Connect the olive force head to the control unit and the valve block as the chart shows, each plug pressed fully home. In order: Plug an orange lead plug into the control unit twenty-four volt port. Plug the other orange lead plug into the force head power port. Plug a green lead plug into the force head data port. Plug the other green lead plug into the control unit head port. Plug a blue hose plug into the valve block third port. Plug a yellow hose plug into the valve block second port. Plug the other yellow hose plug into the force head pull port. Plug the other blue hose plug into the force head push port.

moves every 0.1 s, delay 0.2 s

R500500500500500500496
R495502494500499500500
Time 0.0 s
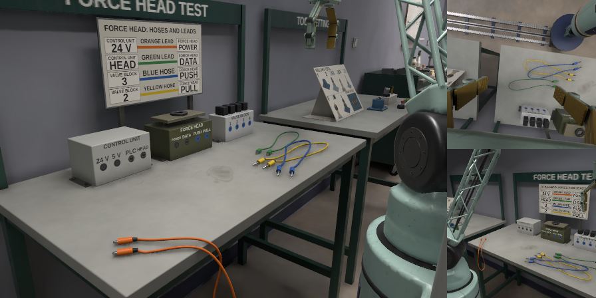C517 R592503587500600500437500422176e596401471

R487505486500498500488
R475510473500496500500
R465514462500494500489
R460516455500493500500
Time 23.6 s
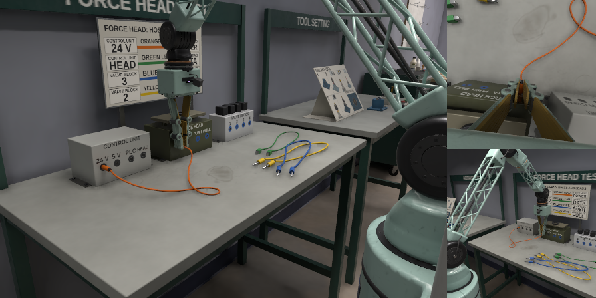C517 R464576527500600500438500422016e527415463

hold
R500498500
R502489499499498499500
R505476498499495499500
R514465500500487500500
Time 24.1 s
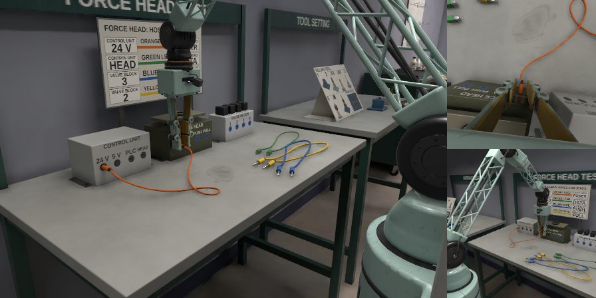C517 R464576527500600500438500422031e528415463

R525460504500478500500
R535469510500472500500
R539484513499471500500
R542496515499470499500
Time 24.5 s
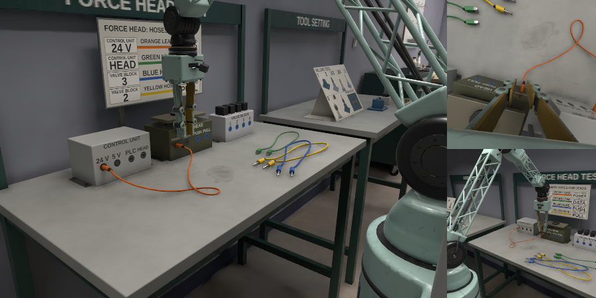C517 R471561528500600500457500410031e538407457

R543500516500470498500
R544500515500470498500
R543501516500470499500
R543501516500470499500
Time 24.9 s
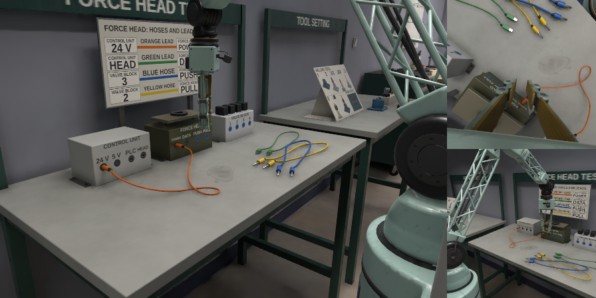C517 R489559534499600500499500400031e548404459

R543501516501470499500
R543501516501470498500
R544501516501470498500
R543504516501470498500
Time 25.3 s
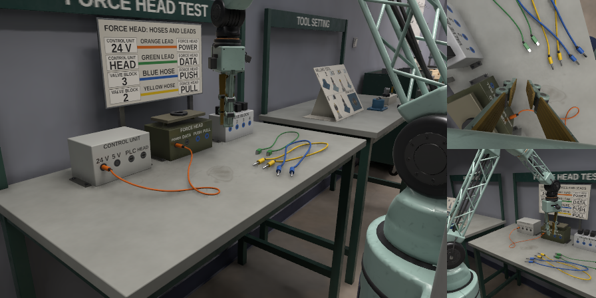C517 R507560540499600500542500409031e557402462

R542508515501470499500
R539523514501472498500
R535535513501474498500
R523540509501482498500
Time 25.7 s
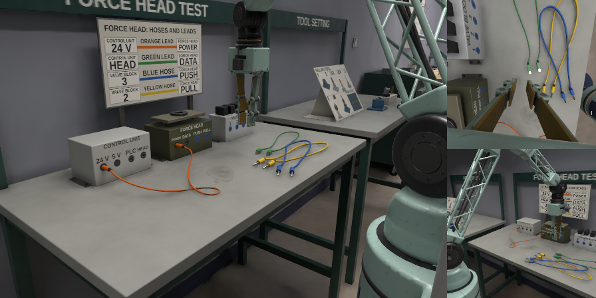C517 R524562547499600500576501435031e564402466

R512534504501490499500
R504524501501495499500
R502514500
R500506500
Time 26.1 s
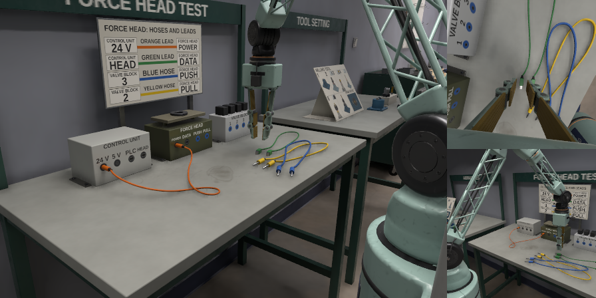C517 R533577550499600500589501455031e564407475

R500502500
hold
R500500500
hold
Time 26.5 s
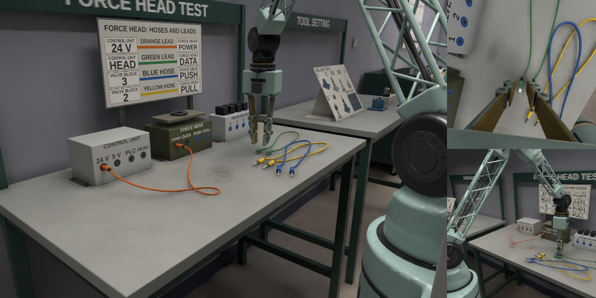C517 R533579550500600500590500456031e563408476

hold
R498502501498500496487
R496505502496499491500
R494508503493499487500
R495509503492500484500
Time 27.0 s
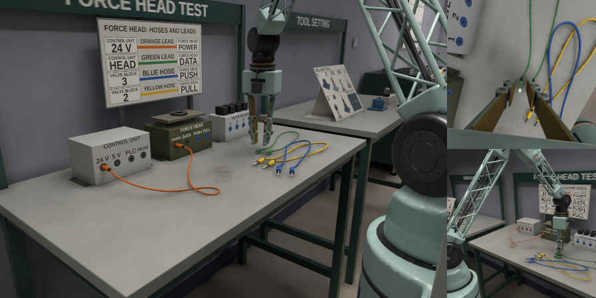C517 R533580550503600499590497456030e560410478

R494509503492500483500
R494510503492500483500
R496508502495499488500
R498508501
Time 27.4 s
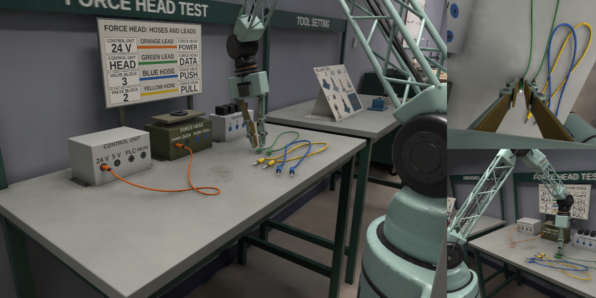C517 R530583551524596488587474458018e548421487

R501505499
R501505500
R502504499
R503504499
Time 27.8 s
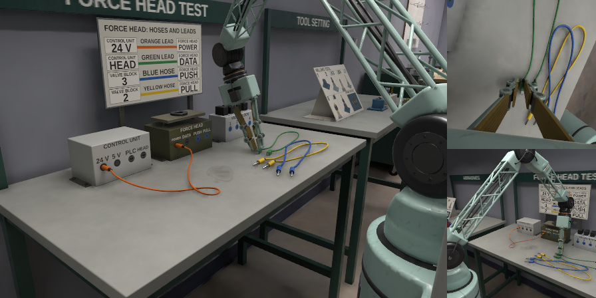C517 R530585552531594485585465459018e544425489

R505504498
R506504497
R506505497
R505505498
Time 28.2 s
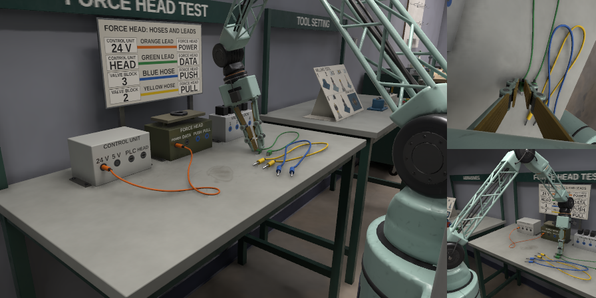C517 R531585551531594485585465460017e545424489

R504506499
R503506499
hold
hold
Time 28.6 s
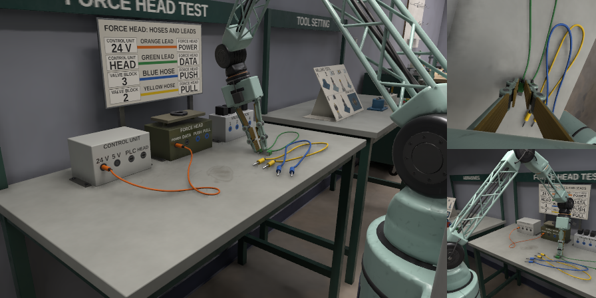C517 R532587550531594485585466460017e546424489

R501503499500500500491
R501503499500500500491
R502502499499500500491
hold
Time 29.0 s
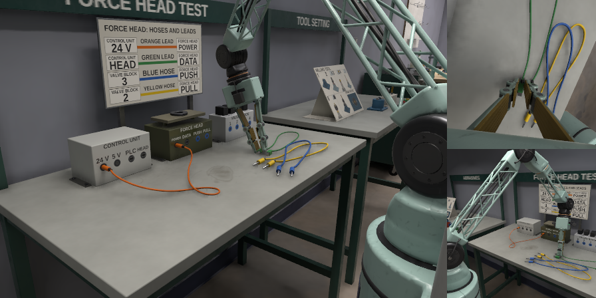C517 R533587550531594486585466459017e546423489

R501502500500500499493
R500502500500500499493
R500502500500500500493
hold
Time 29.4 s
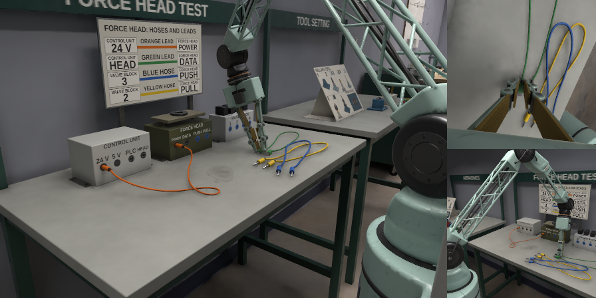C517 R533587550531594485585466459014e546424489

hold
hold
hold
R499492499503502505500
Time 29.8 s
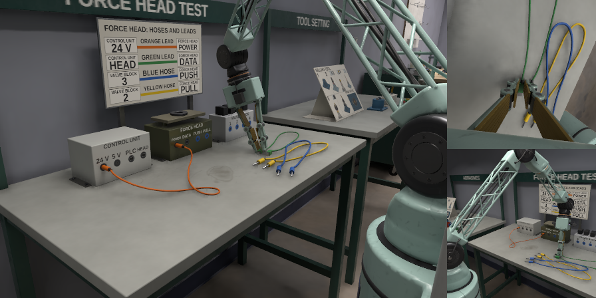C517 R533587550531594485585466459014e546424489

R497480498505505510500
R493467495507513514500
R487462493508522514500
R482466489506528512500
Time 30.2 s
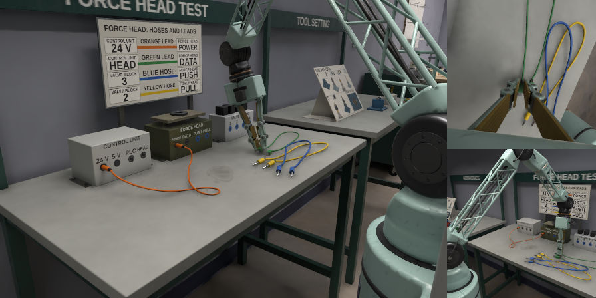C517 R532582550523597488585475454014e553416482

R477473486504530509500
R473484483502530506500
R469489481502531504500
R466494480502531503500
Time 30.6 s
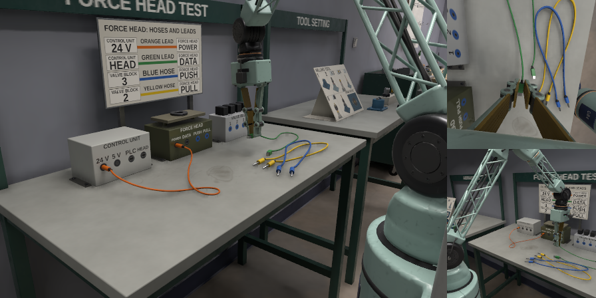C517 R524569545505600493563492423014e559406471

R465497478501531503500
R464499478501531503500
R464500478501531503500
R465500478501530503500
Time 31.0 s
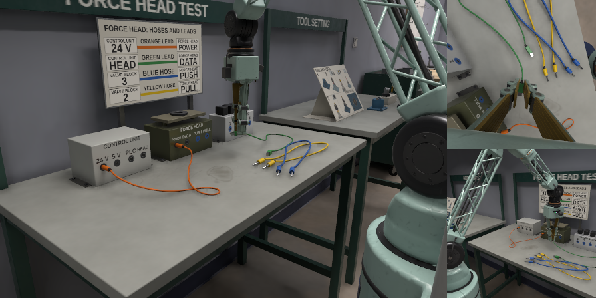C517 R510567536499600496523496403014e555403463

R465501479502530503500
R466504482502531503500
R467508486501531502500
R469516498500530502500
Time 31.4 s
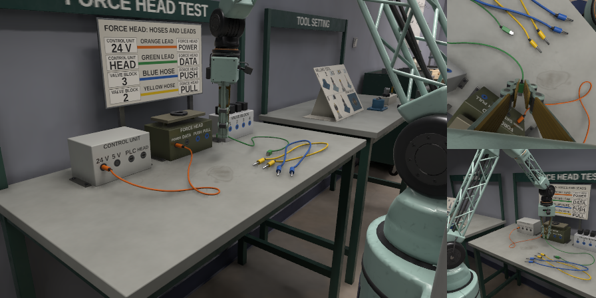C517 R496568528496600500479500402014e549402457

R470522509500528502500
R473520517500519502500
R476512518501509502500
R483504514
